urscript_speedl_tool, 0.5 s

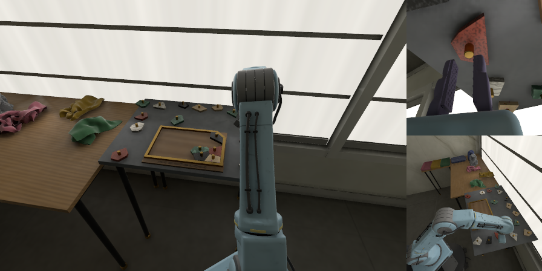R 196 550 695, 0 100 0, -88 0 48, 21. Base. Head -27 40. Camera 1446, 0 64 77, 100 0 0

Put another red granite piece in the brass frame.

speedl(in_tool([-0.003, 0.001, 0.040, -0.01, -0.02, 0.00]), a=5)
rq_move(180)
set_base([0.000, 0.000, 0.000])
set_head([0.00, 0.00])
